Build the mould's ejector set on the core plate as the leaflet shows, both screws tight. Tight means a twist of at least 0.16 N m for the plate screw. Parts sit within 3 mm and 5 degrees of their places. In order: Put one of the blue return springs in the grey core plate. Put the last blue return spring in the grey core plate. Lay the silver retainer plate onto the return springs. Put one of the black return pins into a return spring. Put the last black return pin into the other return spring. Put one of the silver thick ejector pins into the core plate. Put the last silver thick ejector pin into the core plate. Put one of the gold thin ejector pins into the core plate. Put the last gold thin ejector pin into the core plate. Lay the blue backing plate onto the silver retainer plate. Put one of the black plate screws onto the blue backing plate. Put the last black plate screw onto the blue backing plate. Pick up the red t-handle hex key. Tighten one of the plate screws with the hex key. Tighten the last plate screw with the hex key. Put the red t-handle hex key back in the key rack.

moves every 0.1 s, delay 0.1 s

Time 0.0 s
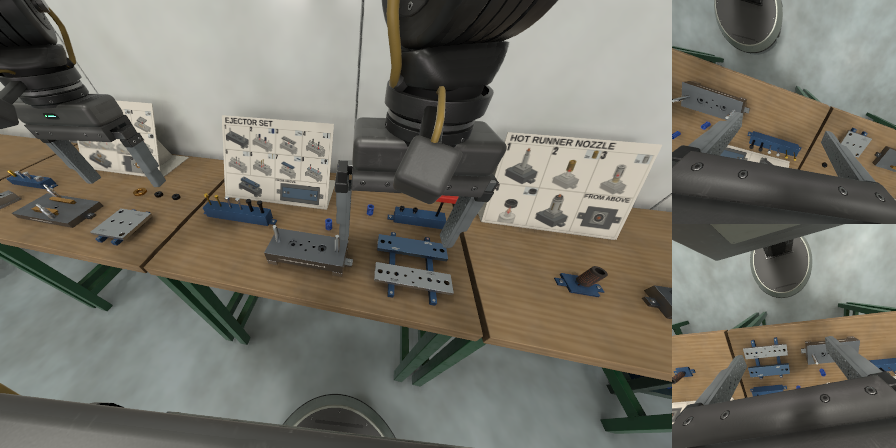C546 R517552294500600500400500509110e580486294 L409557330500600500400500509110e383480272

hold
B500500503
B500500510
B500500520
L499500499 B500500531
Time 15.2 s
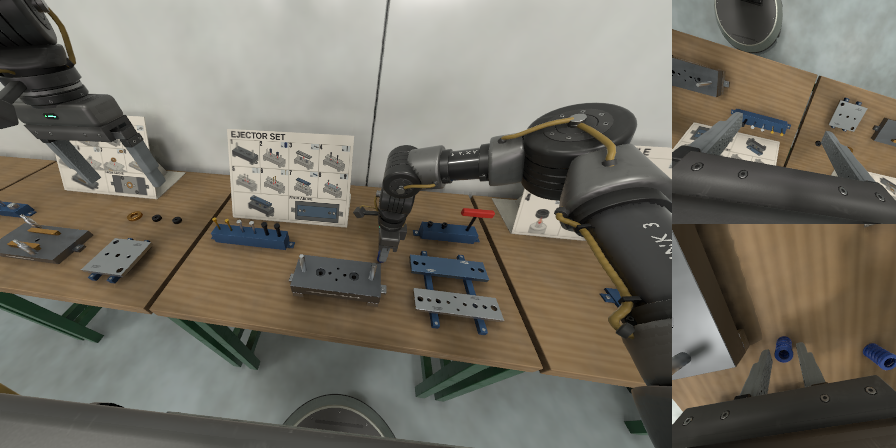C546 R534638351500600500515500599035e580540321 L409557330500600500400500509110e383480271

R501507501
R501504500
hold
hold
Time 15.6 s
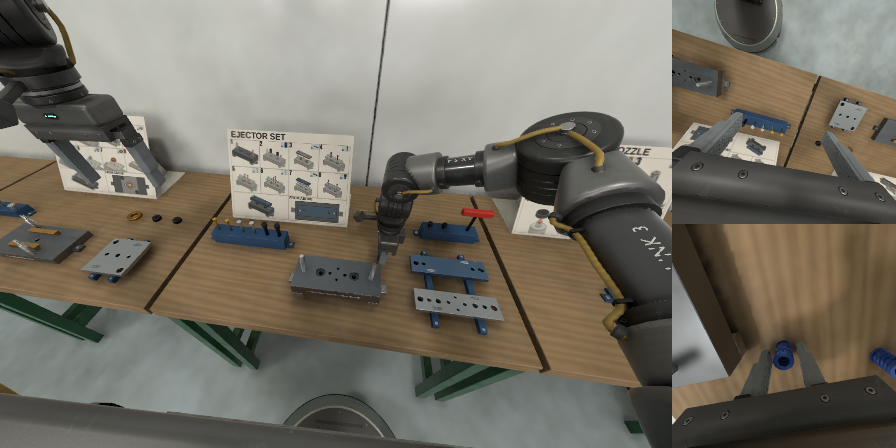C546 R534641351500600500514500599035e580542322 L409557330500600500400500509110e383480271

hold
R500500500500500500497
R500500500500500500496
R500500500500500500508
R500500500500500500508
R500500500500500500497
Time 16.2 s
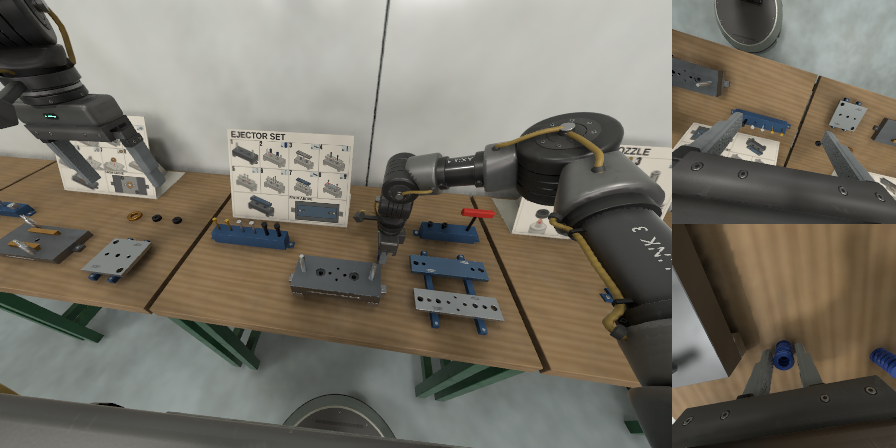C546 R534641351500600500514500599032e580542322 L409557330500600500400500509110e383480271

hold
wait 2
R500499499500500500508
R500499499500500500497
hold
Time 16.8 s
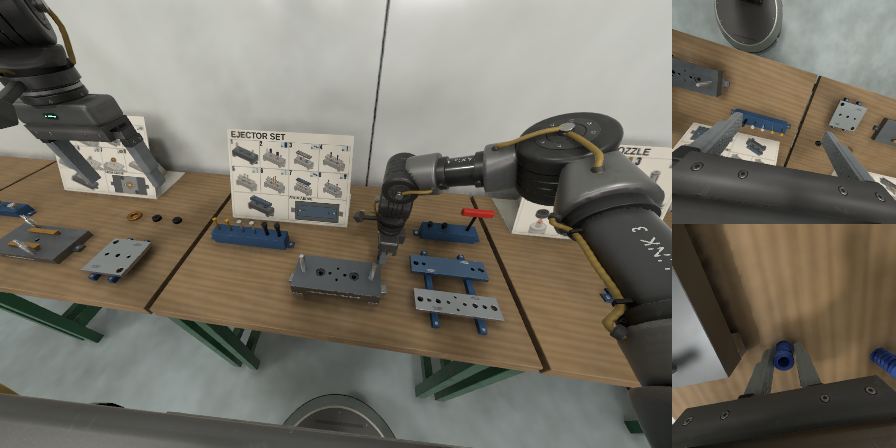C546 R534641351500600500514500599029e580542322 L409557330500600500400500509110e383480271

R500500500500500500497
hold
R500500500500500500497
hold
hold
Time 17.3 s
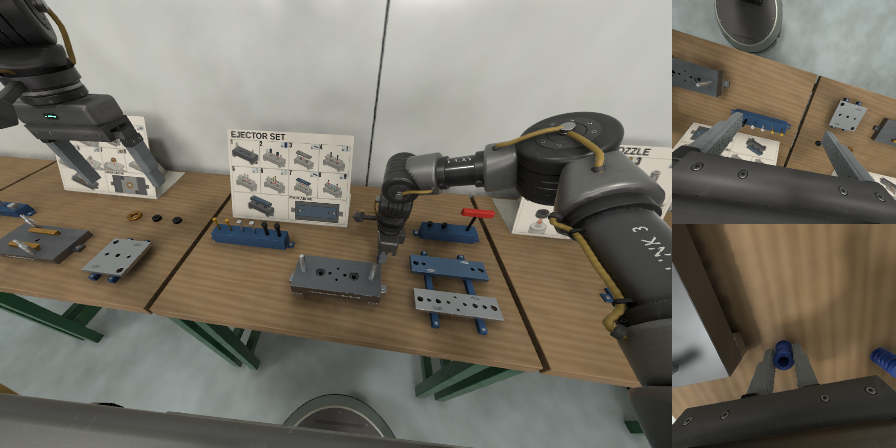C546 R534641351500600500514500599024e580542322 L409557330500600500400500509110e383480272

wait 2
R501497500
R501493500
R500486500
R499479500
R496470500
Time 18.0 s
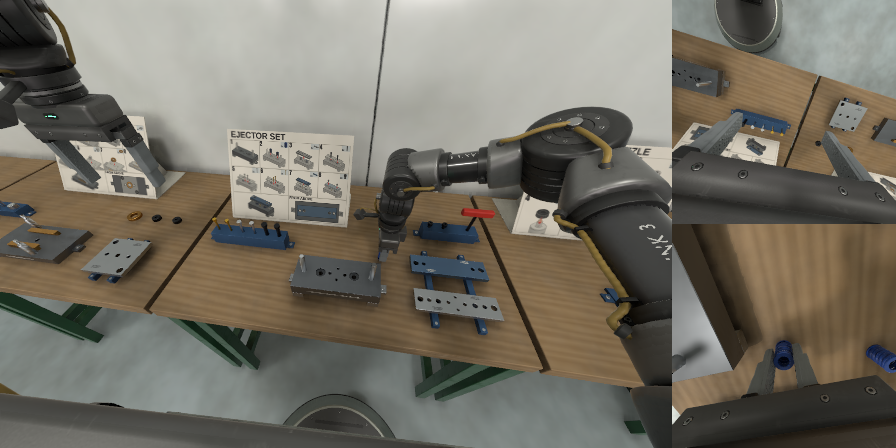C546 R534638351500600500515500599024e580540321 L409557330500600500400500509110e382480271

R492465499
R482467498
R472473498
R463481497
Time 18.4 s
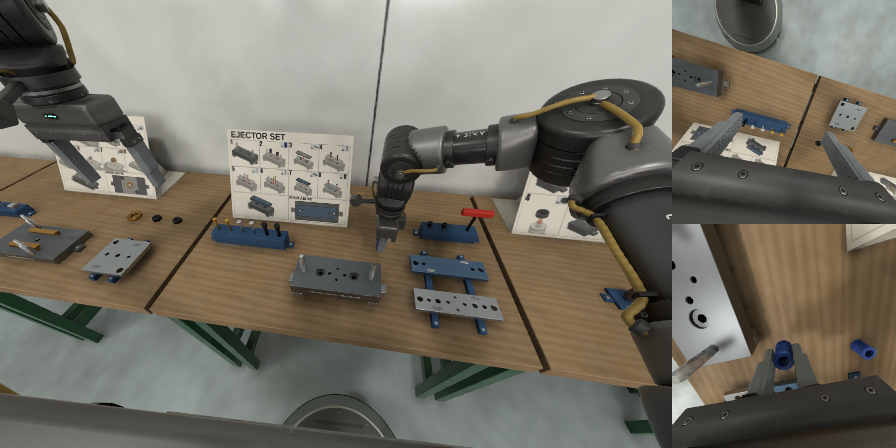C546 R530626351500600500514500599024e579532320 L409557330500600500400500509110e382480272

R459486497
R458490495e462492500
R458491493
R458493489
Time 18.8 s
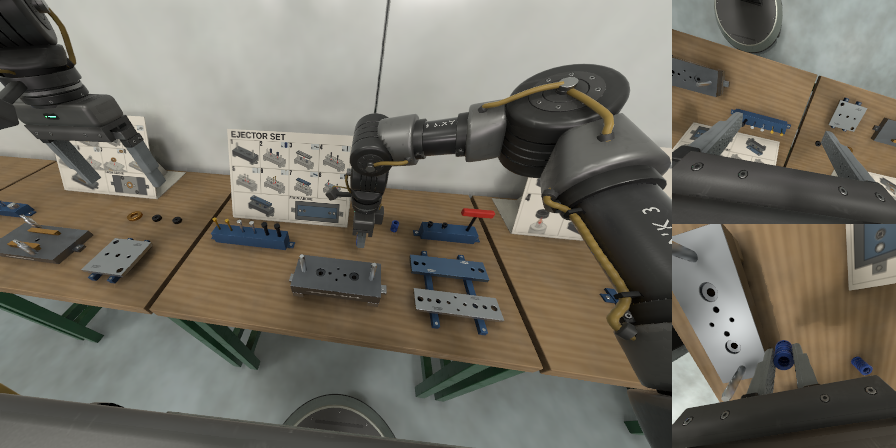C546 R514620349500600500514500599024e566529320 L409557330500600500400500509110e383480271

R459495485
R463498479
R466501473
R471505470
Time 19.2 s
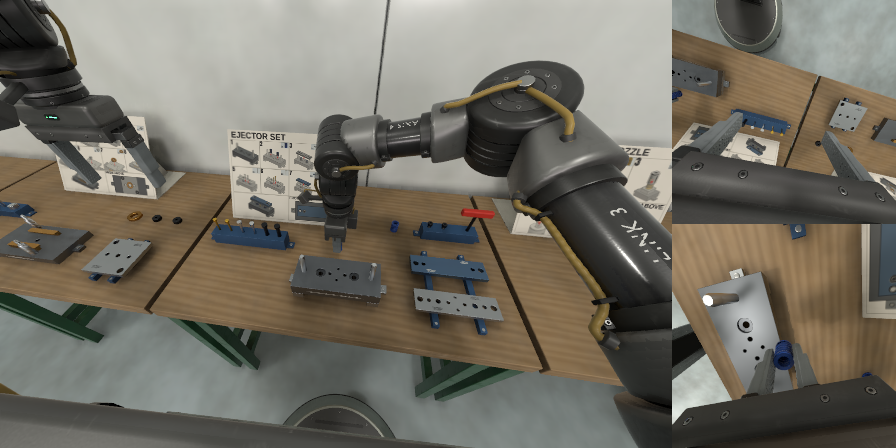C546 R499619343500600500515500599024e553528319 L409557330500600500400500509110e383480272

R476508471
R482513477
R488515484
R495514492
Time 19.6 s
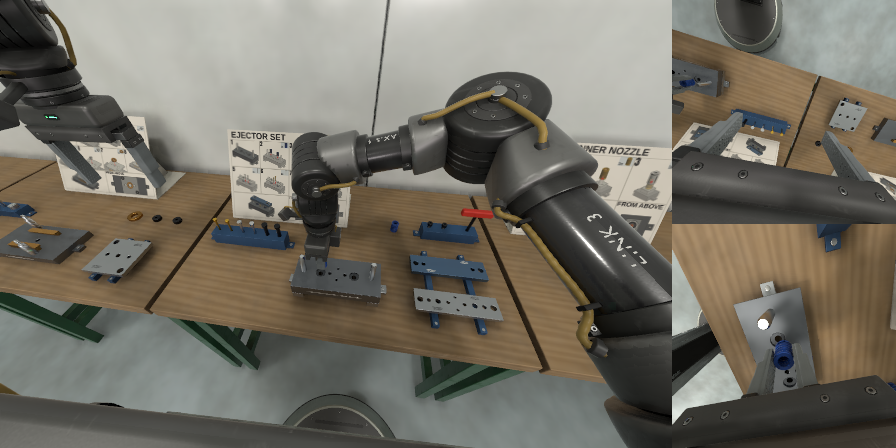C546 R490623333500600500514500599024e546531319 L409557330500600500400500509110e383481272

R498510496
hold
hold
hold
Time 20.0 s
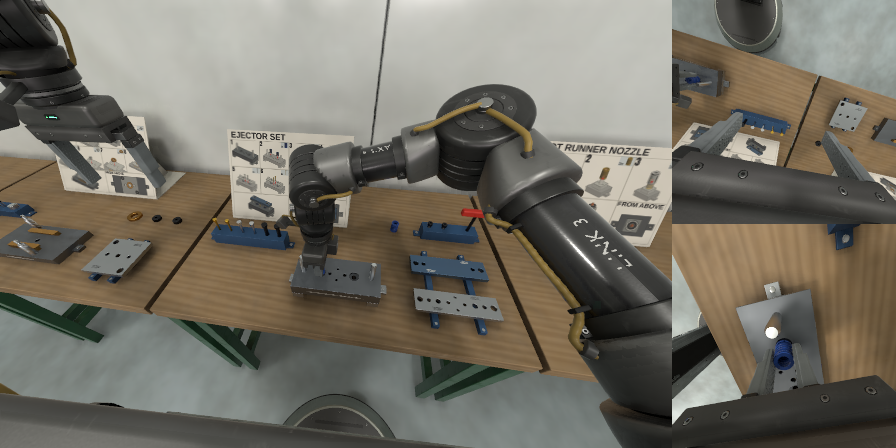C546 R489626331500600500515500599024e545534319 L409557330500600500400500509110e382480272

R500500500
hold
R500501500
R500502499
R500503499
R500503499
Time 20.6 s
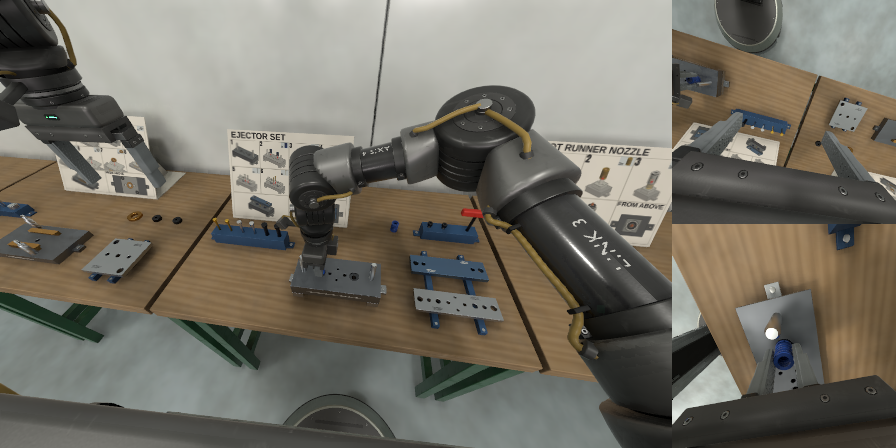C546 R489627331500600500515500599024e545534319 L409557330500600500400500509110e382480272

R500503500
R500503500
R500500500
hold
hold
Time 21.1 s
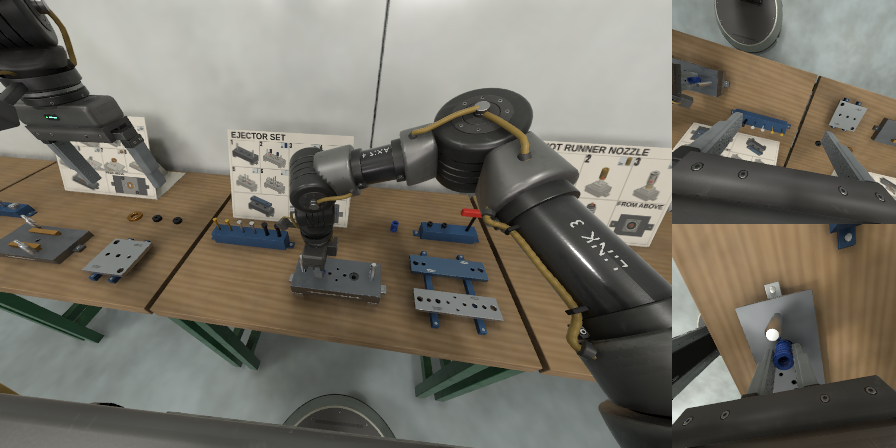C546 R489628331500600500514500599024e544535320 L409557330500600500400500509110e382481272

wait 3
R501500500
hold
R501500501
R501501501
R501502501
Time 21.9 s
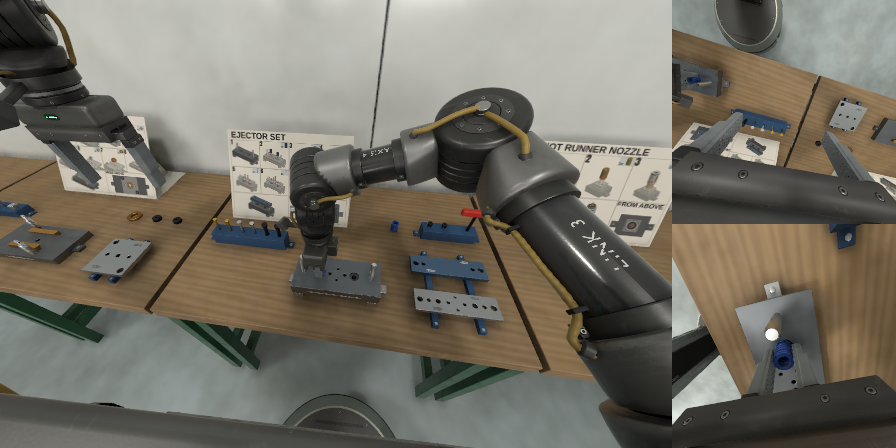C546 R489628331500600500514500599024e545535320 L409557330500600500400500509110e382480272

R501503500
R500502500
R500502500
R500502500
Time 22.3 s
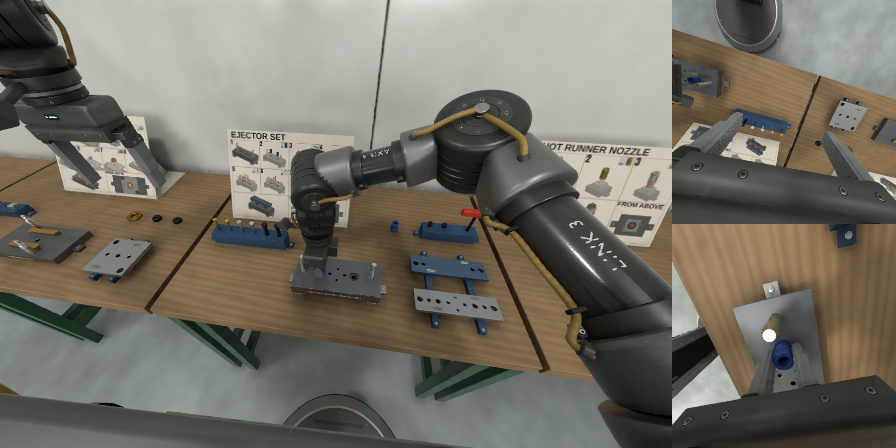C546 R489629331500600500514500599024e545535320 L409557330500600500400500509110e382480272

R500502499
R500502499
hold
hold
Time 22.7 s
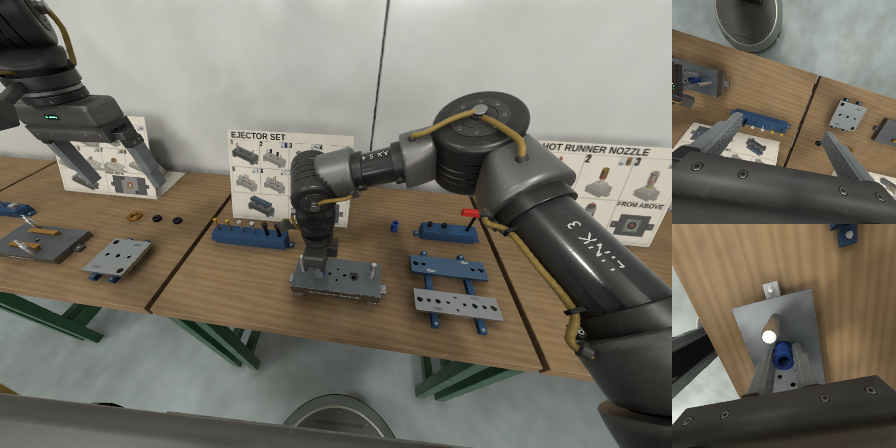C546 R489629331500600500515500599024e545536320 L409557330500600500400500509110e382481272

R500500500
hold
hold
hold
R500500500500500500512
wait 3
R500500500500500500504
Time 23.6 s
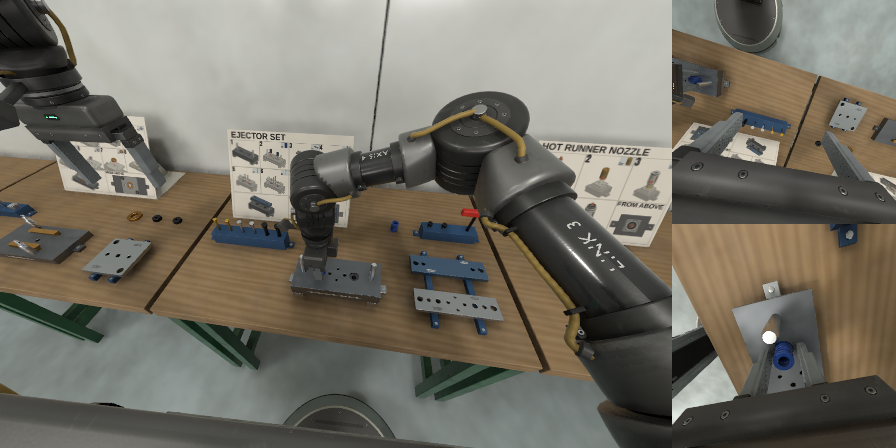C546 R489629331500600500514500599036e544536320 L409557330500600500400500509110e382481272

R501497500
R501493500
R501487500
R500483500
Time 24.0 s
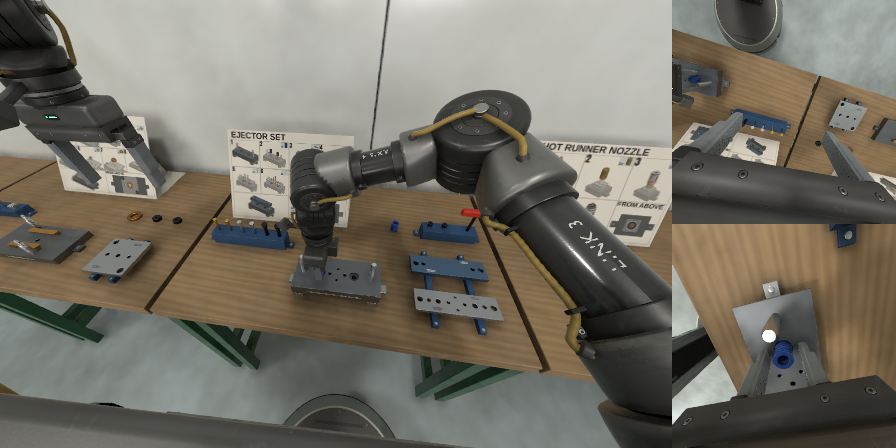C546 R489628331500600500514500599040e545535320 L409557330500600500400500509110e382480272

R499485500
hold
hold
hold
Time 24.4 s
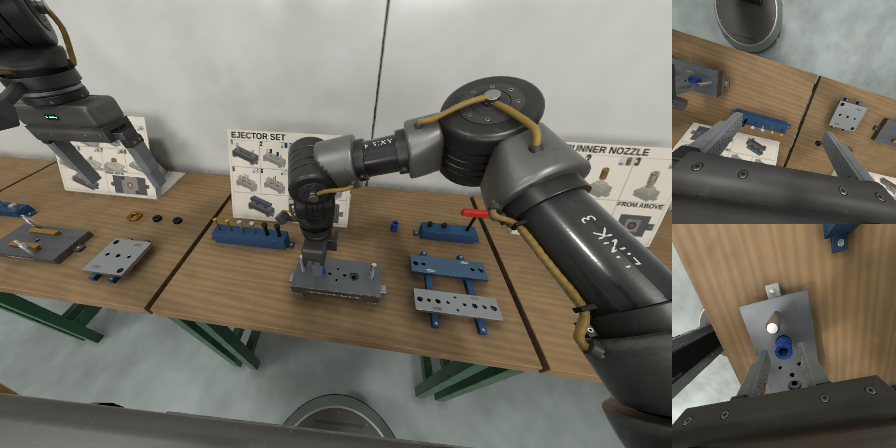C546 R489623331500600500514500599040e545532319 L409557330500600500400500509110e382481272

R501498500
R502494500
R504488503
R508484507
R516485514
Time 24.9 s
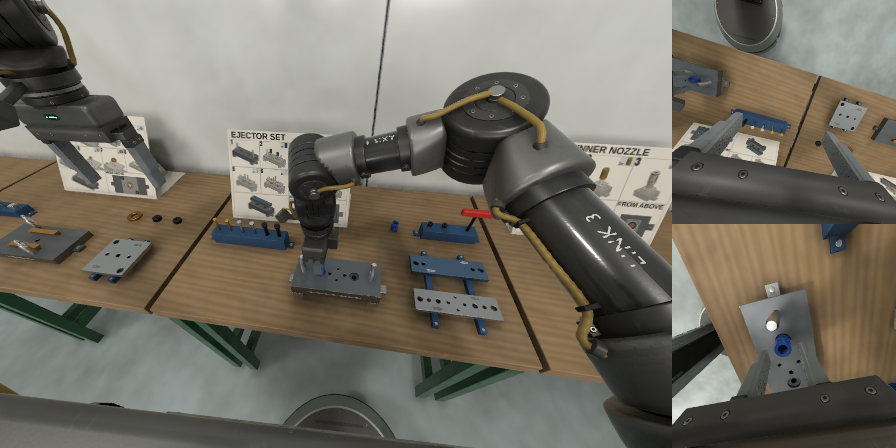C546 R490621332500600500514500599040e546530319 L409557330500600500400500509110e382480272

R523489519
R531494525
R536497529
R539498532
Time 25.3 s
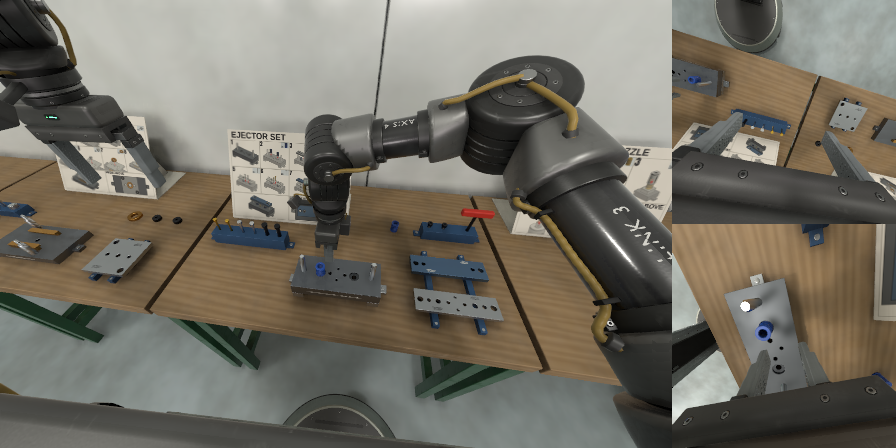C546 R496617337500600500514500599040e552527319 L409557330500600500400500509110e383481272

R538498531
R538499532
R537500532500500500504
R539499532
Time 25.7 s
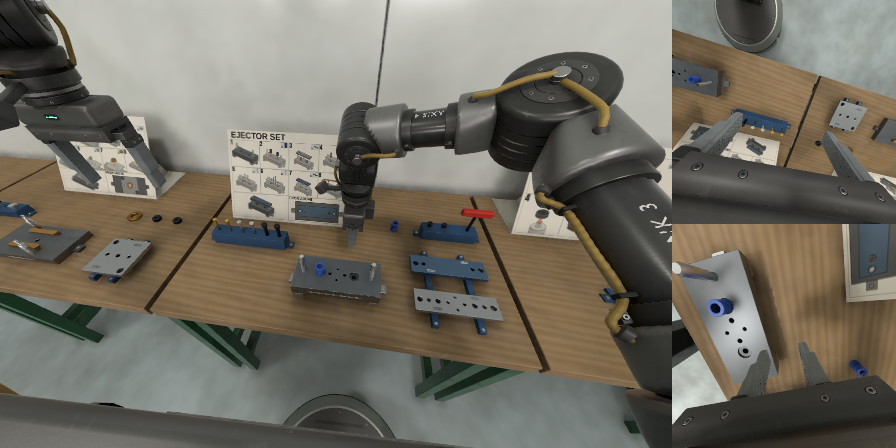C546 R512616351500600500514500599040e562526320 L409557330500600500400500509110e382481272

R540497532
R541497532
R540498531501500500497
R540499532
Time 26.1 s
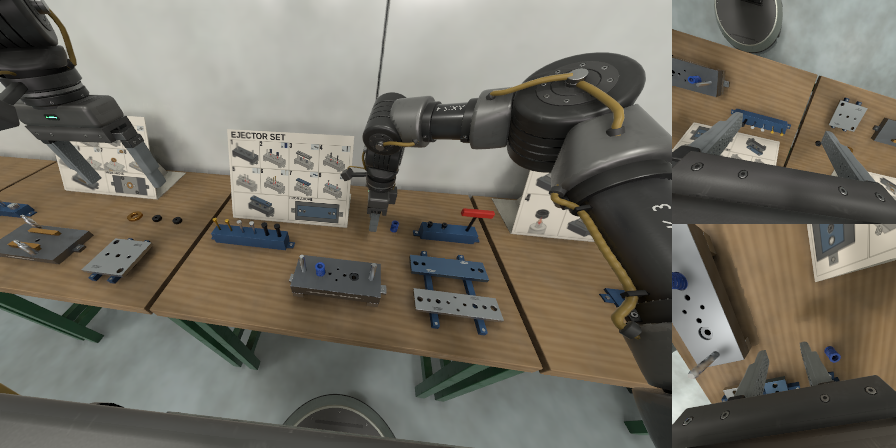C546 R528615363500600499514501599044e568527320 L409557330500600500400500509110e382481272

R539500532
R536508530500500499500
R531517527
R522527521
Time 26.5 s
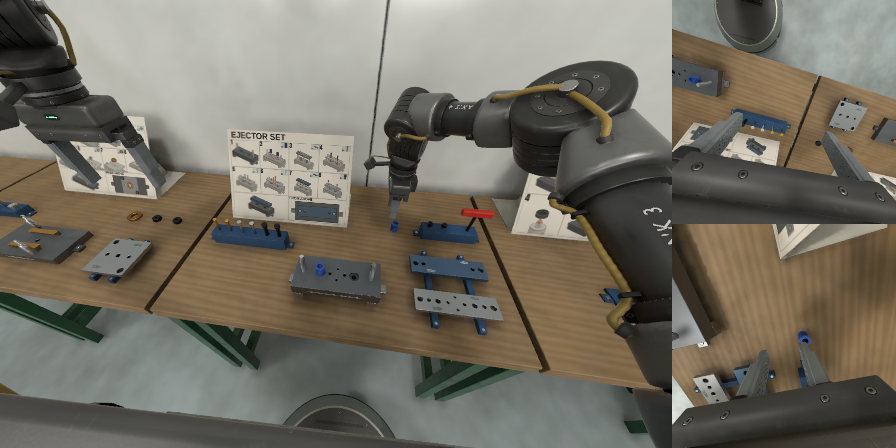C546 R543616375500600500514500599041e569529320 L409557330500600500400500509110e382481272

R514532515
R507531508e495529505
R503525504
R501517502
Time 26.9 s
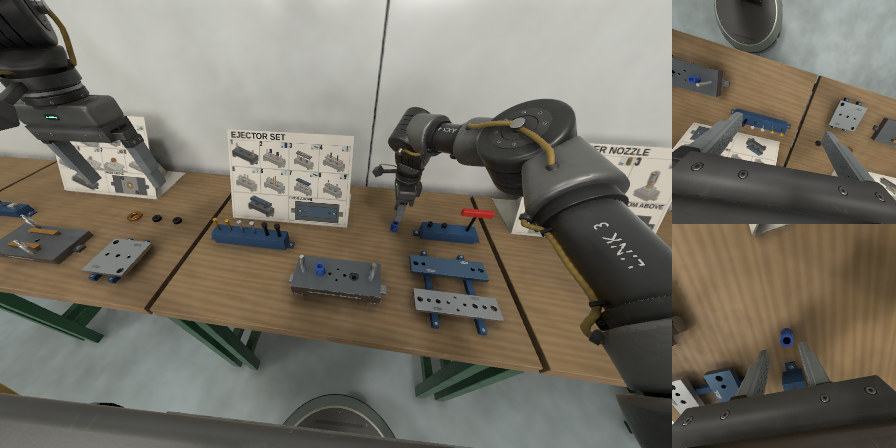C546 R549627382500600499514501599041e566540323 L409557330500600500400500509110e382480271

R501511501
R500506500
hold
R500500500
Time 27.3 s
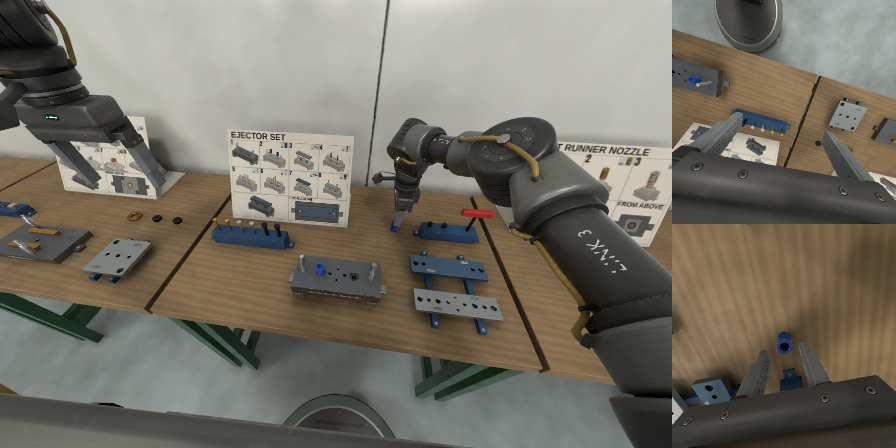C546 R550632382500600500514500599041e565545323 L409557330500600500400500509110e382481272

hold
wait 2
R500502500
R500504500500500500503
R501508500
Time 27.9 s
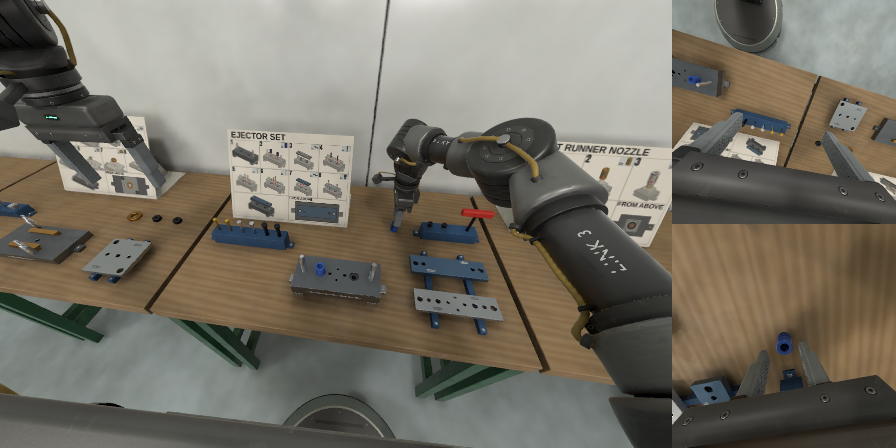C546 R550632382500600500514500599041e565545323 L409557330500600500400500509110e382481272

R501511500500500500497
R501513500
R500513500
R499513500
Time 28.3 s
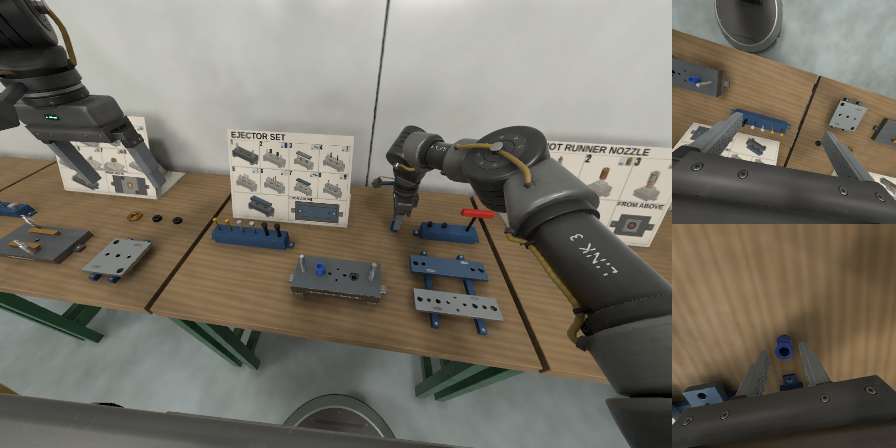C546 R550637382500600500514500599040e564548323 L409557330500600500400500509110e382481272

R499512499500500500497
R500510499
R501506500500500500497
hold
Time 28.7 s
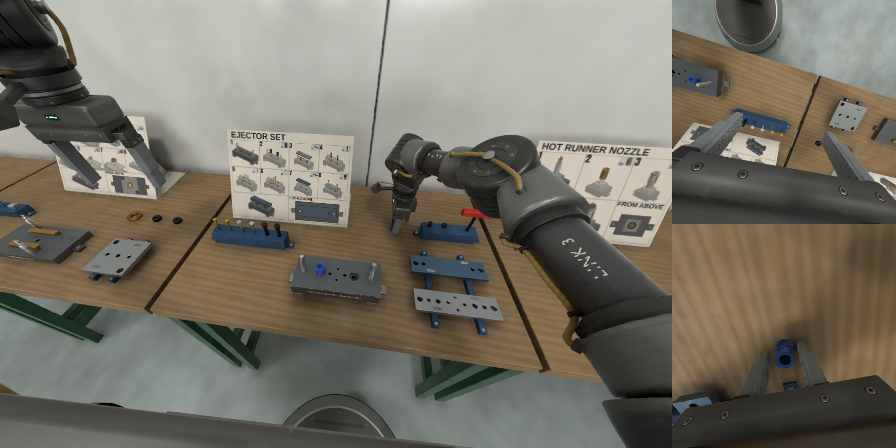C546 R550641382500600500514500599034e564551323 L409557330500600500400500509110e382481272

R500501500
hold
R500500500500500500497
R500500500500500500496
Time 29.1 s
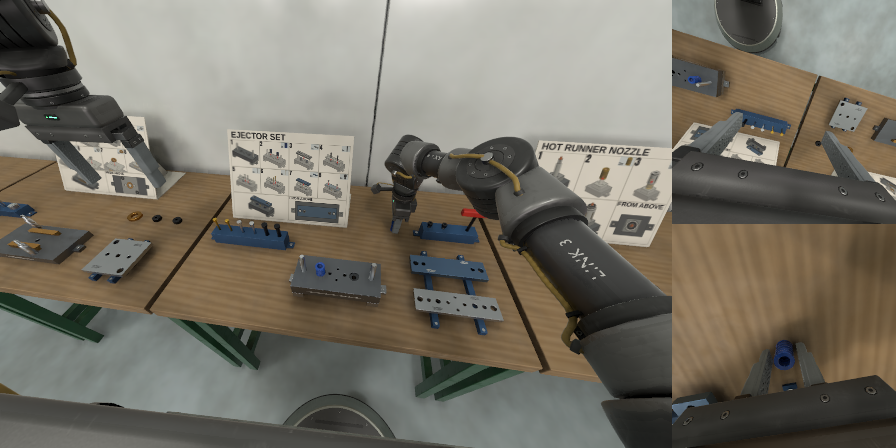C546 R550642382500600500514500599031e564552324 L409557330500600500400500509110e382481272

R500500500500500500497
hold
R500500500500500500497
hold
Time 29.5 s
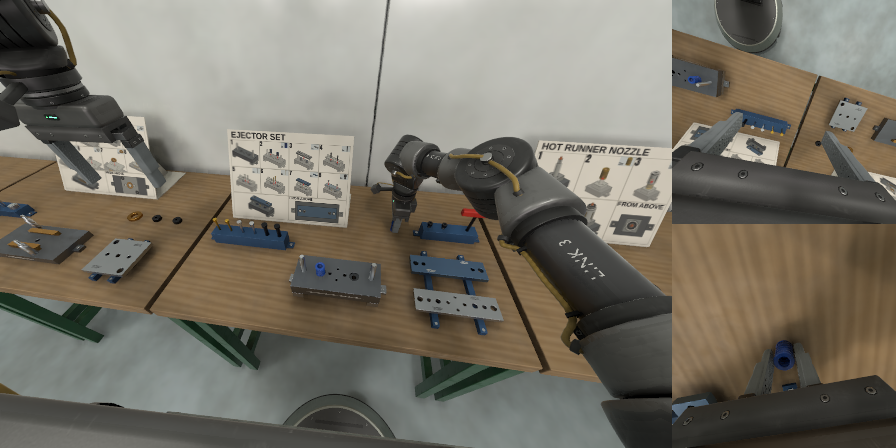C546 R550642382500600500514500599028e563552324 L409557330500600500400500509110e382481272

R500500500500500500497
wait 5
R500498500
R500495500
R500489499
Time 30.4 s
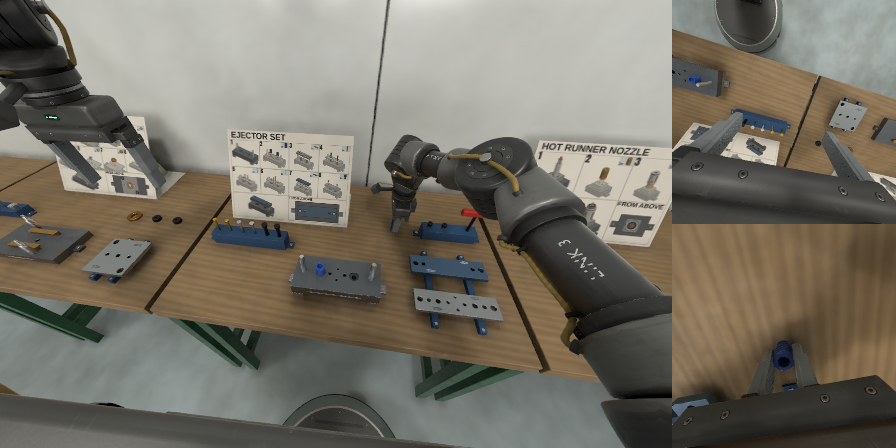C546 R550641382500600500514500599024e563552323 L409557330500600500400500509110e382480272

R499483498
R498477498
R496473496
R490471491
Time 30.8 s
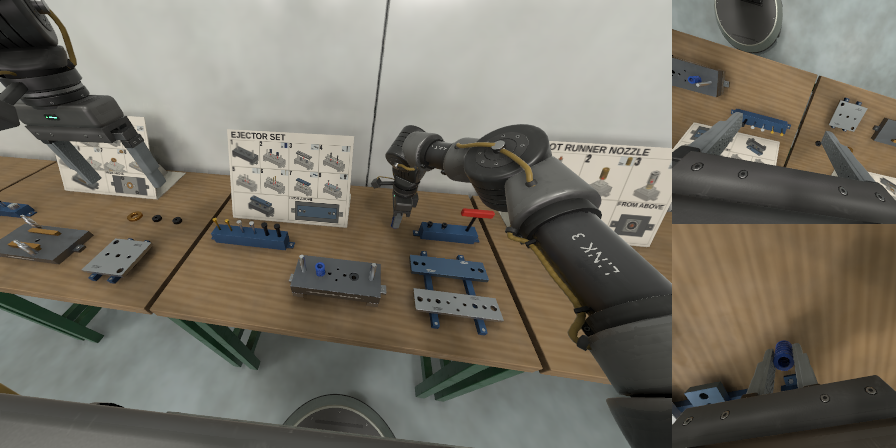C546 R549635382500600500514500599024e565547323 L409557330500600500400500509110e382481272

R484473484e514478497
R477479477
R473486473
R470492472
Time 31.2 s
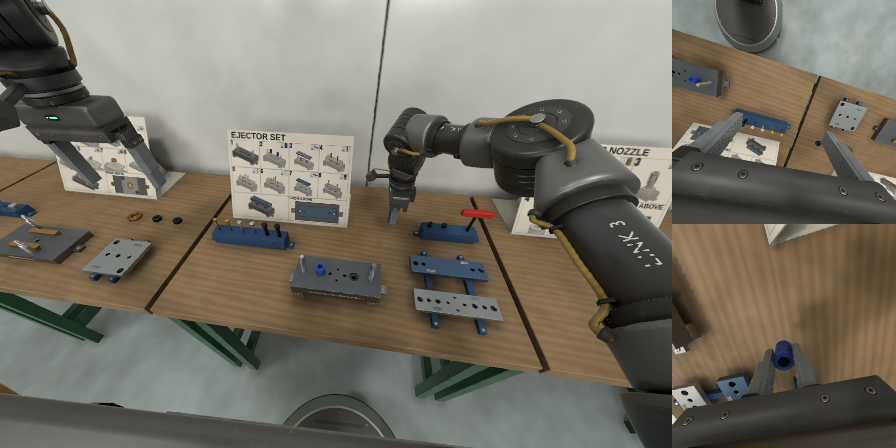C546 R543625375500600500514500599024e569539322 L409558330500600500400500509110e382481272

R470493472
R470493473
R470493472
R469493471e494487497
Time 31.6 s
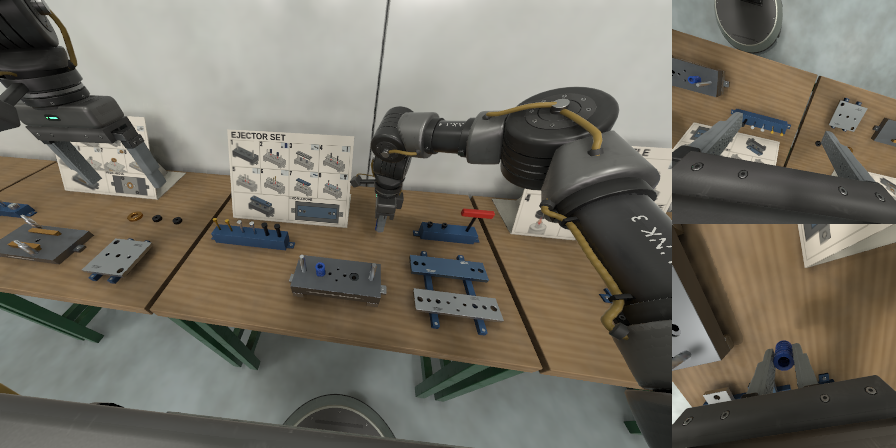C546 R531623365500600500514500599024e571535321 L409558330500600500400500509110e382481272

R470492470
R471492470
R471494470
R475496468
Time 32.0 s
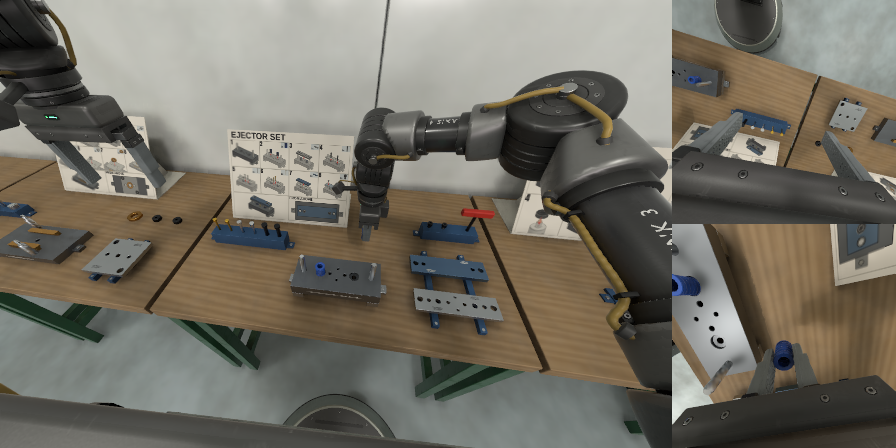C546 R519620353500600500514500599024e568531321 L409557330500600500400500509110e383481272

R480498465e496494499
R487500462
R492503462
R497507465
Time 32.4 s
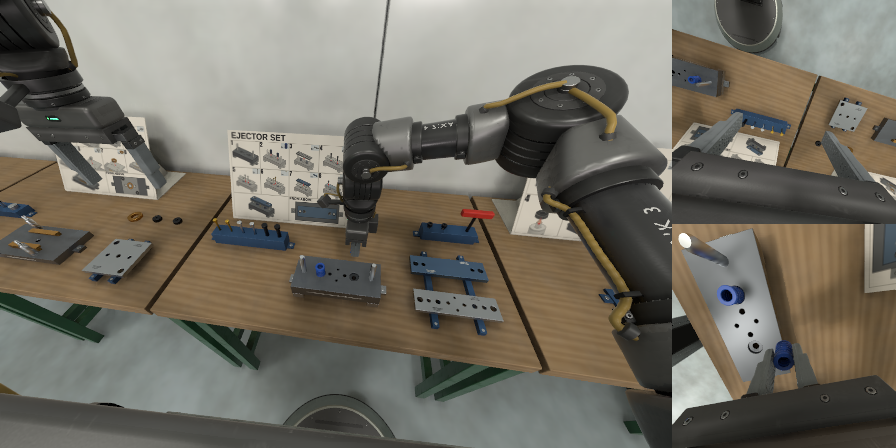C546 R512620339500600500514500599024e566529320 L409558330500600500400500509110e382481272

R500510471e504501500
R501512480e500497499
R501513487
R500511493
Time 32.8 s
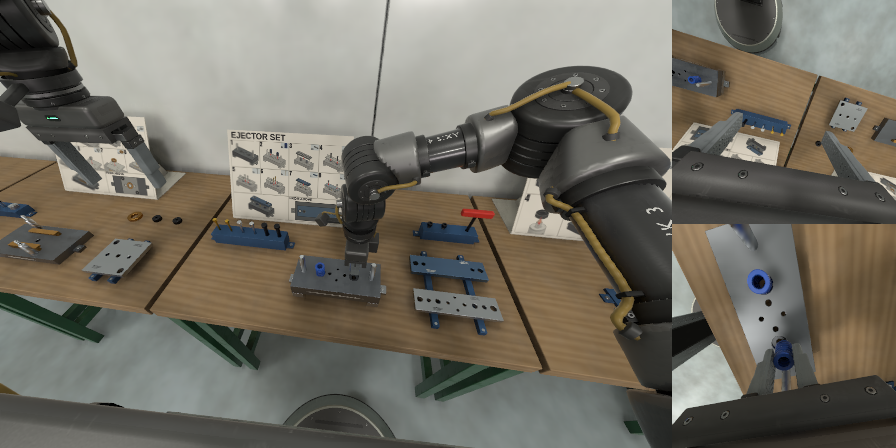C546 R511624329500600500514500599024e566529320 L409558330500600500400500509110e382481272

R500509497
hold
hold
hold
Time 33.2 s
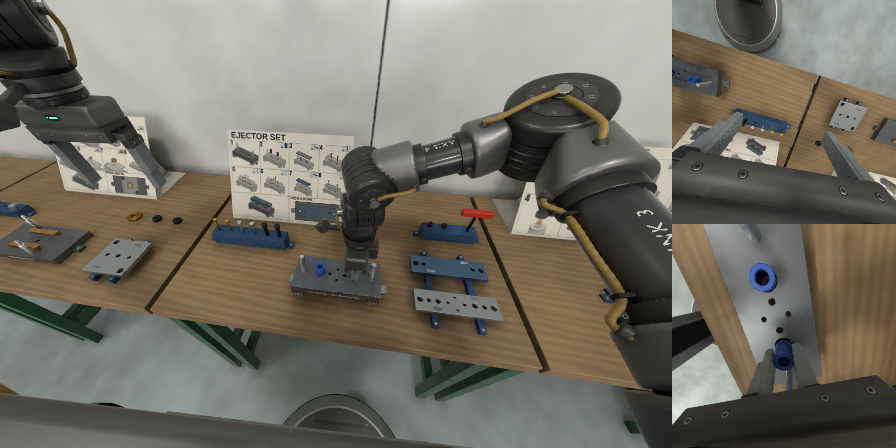C546 R511627328500600500514500599024e566531321 L409558330500600500400500509110e382481272

hold
R500500500
R499501500
R499503500
R499503499
R499504499
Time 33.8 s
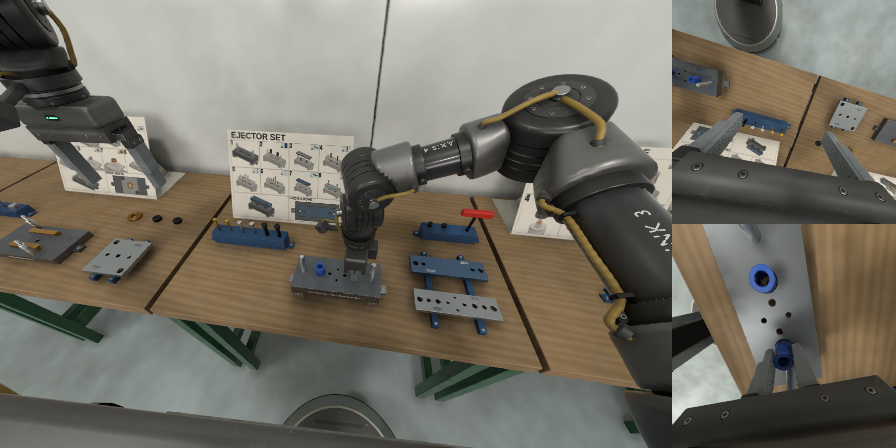C546 R511627328500600500514500599024e566531321 L409558330500600500400500509110e382481272

R500504500
R500504500
R500500500
hold
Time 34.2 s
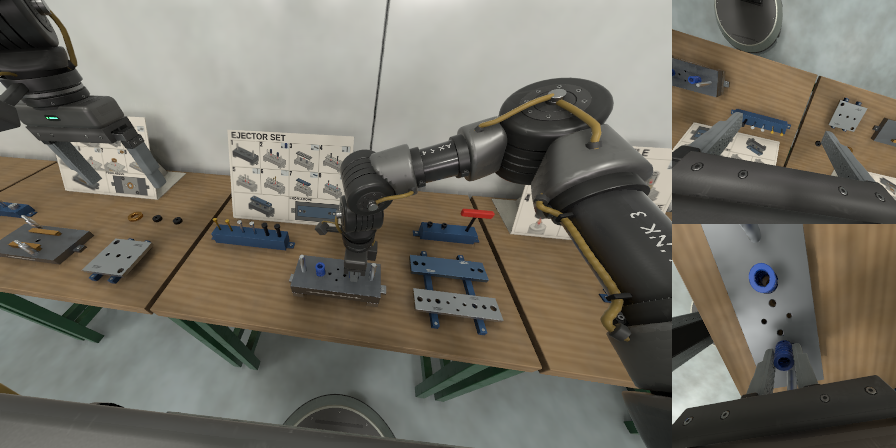C546 R511628328500600500514500599024e566532321 L409558330500600500400500509110e382481272

hold
hold
hold
hold
hold
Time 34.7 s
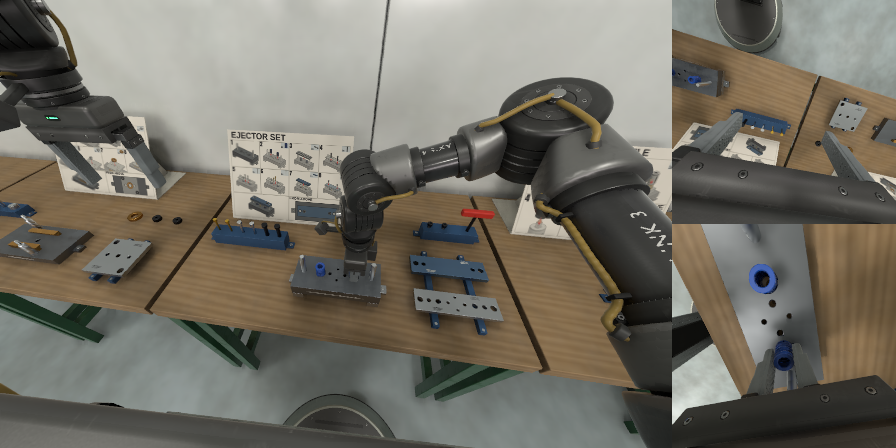C546 R511628328500600500514500599024e566532321 L409558330500600500400500509110e382481272

R501499500
hold
R501501500
R501502500
R501503500
R500503500
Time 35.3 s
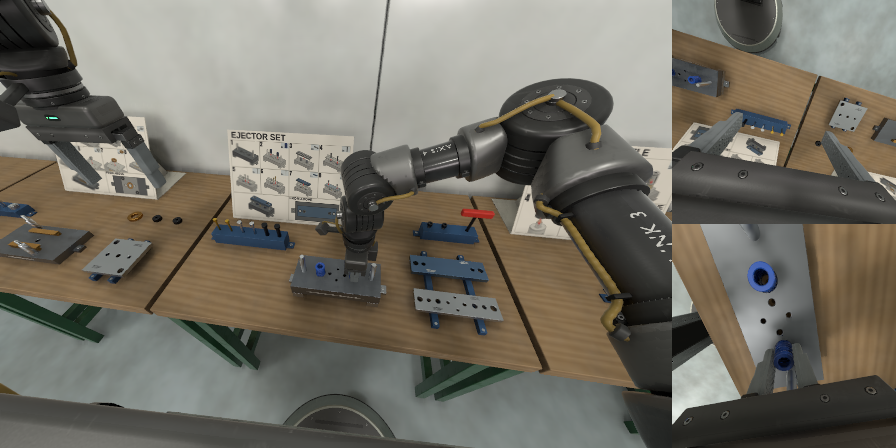C546 R511628328500600500514500599024e566533321 L409558330500600500400500509110e382481272

R500503500
R500502500
hold
hold
R500500499500500500512
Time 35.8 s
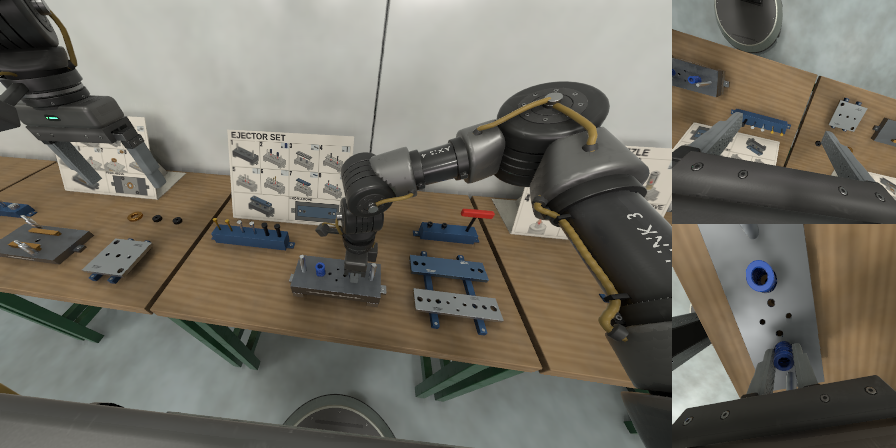C546 R511629328500600500514500599024e566533321 L409558330500600500400500509110e382481272

hold
hold
R500500500
R500500500500500500504
R500496500
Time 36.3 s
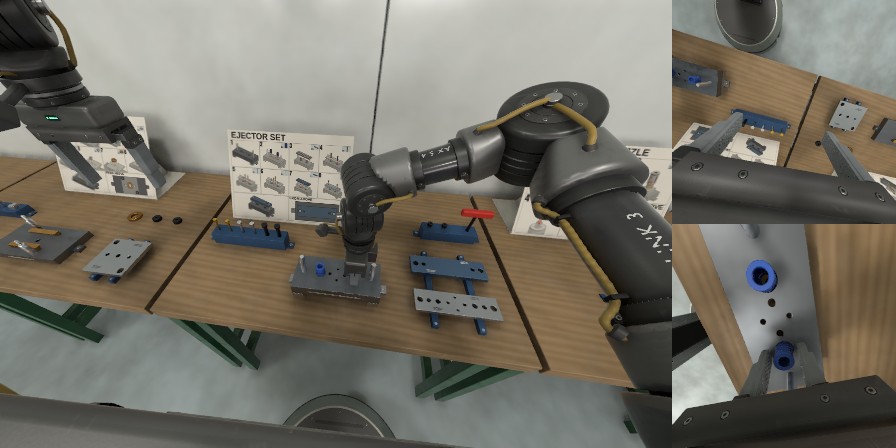C546 R511630328500600500514500599036e566533321 L409558330500600500400500509110e382481272

R500492500
R500485500
R500482500
R500487500
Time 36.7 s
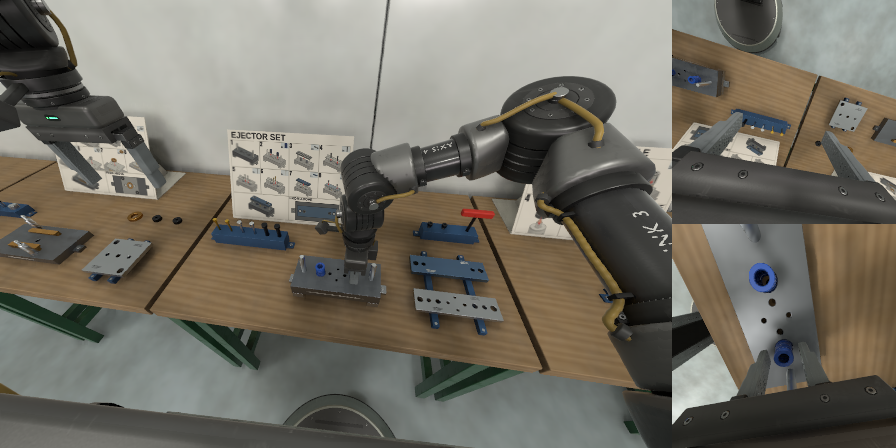C546 R511627328500600500514500599040e566531321 L409558330500600500400500509110e382481272

hold
hold
R501499500
R501497500
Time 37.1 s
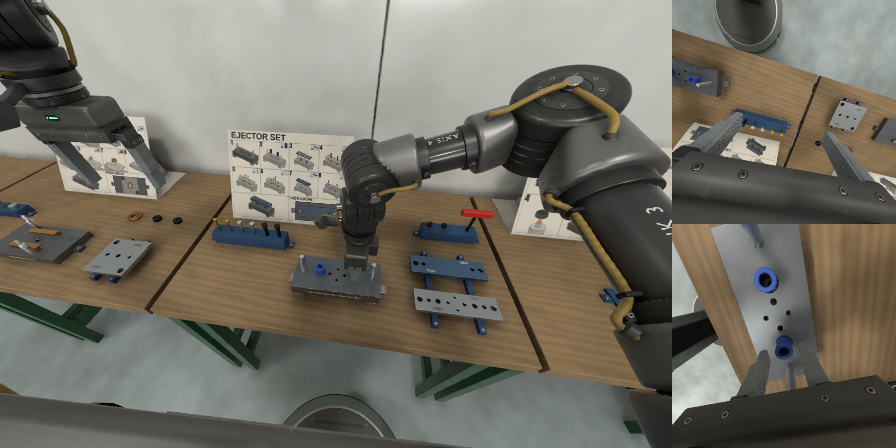C546 R511623328500600500514500599040e566529320 L409558330500600500400500509110e382481272

R500493500
R500486499
R501479499500500500503
R508473497
